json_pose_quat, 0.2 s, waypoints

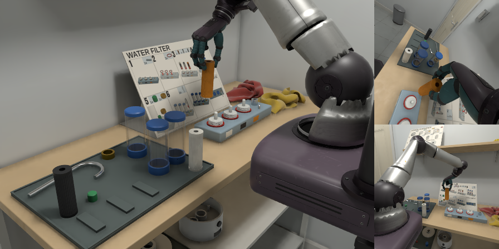R 491 -171 246, -1 1 -100, 27 96 0, 30, tips 15 23 124, 24 67 125, 6 68 125, -10 42 56, -22 42 51. Base. Camera -124 648 484, 60 -70 -39, -76 -65 0
{"arm": {"position": [0.491, -0.171, 0.246], "rotation": [0.004, -0.138, -0.990, -0.003], "gripper": 0.030, "thumb": [0.015, 0.023, 0.124], "index": [0.024, 0.067, 0.125], "middle": [0.006, 0.068, 0.125], "ring": [-0.010, 0.042, 0.056], "little": [-0.022, 0.042, 0.051]}, "base": [0.000, 0.000, 0.000]}

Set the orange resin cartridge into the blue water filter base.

{"arm": {"position": [0.486, -0.292, 0.227], "rotation": [0.002, -0.302, -0.953, 0.002], "gripper": 0.015, "thumb": [0.017, 0.042, 0.119], "index": [0.023, 0.057, 0.123], "middle": [0.006, 0.060, 0.123], "ring": [-0.010, 0.041, 0.057], "little": [-0.021, 0.041, 0.052]}}
